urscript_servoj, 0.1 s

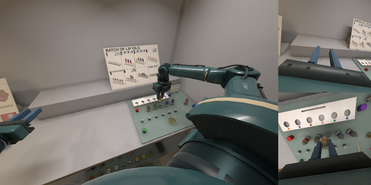R joints 82 82 -91 97 88 -81 30, 404 -473 109, 0 0 -100, -25 -97 0, 21. L joints -61 136 33 118 -36 -43 -36, 562 141 245, 86 -50 -14, -50 -86 0, 32. Torso joints 416. Base. Head -37 38. Camera 98 -53 537, 63 -48 -61, -61 -79 0
servoj([1.4325, 1.4278, -1.5863, 1.6979, 1.5279, -1.4224, 0.5290]) # right
rq_move(206) # right
servoj([-1.0705, 2.3654, 0.5813, 2.0615, -0.6366, -0.7513, -0.6318]) # left
rq_move(181) # left
set_torso([0.416])
set_base([0.000, 0.000, 0.0000])
set_head([-0.6536, 0.6594])

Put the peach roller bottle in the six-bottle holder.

servoj([1.5206, 1.3028, -1.6326, 1.6571, 1.5493, -1.4646, 0.5763]) # right
rq_move(226) # right
servoj([-1.0713, 2.3651, 0.5813, 2.0610, -0.6377, -0.7509, -0.6312]) # left
set_head([-0.6516, 0.6587])
